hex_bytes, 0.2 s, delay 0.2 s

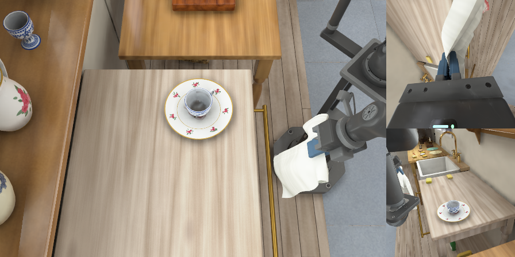R 267 789 291, -42 91 0, 91 42 -1, 3. Camera 1039, -2 92 40, 100 2 0

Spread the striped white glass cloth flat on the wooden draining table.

8207D28A1817788700FFF
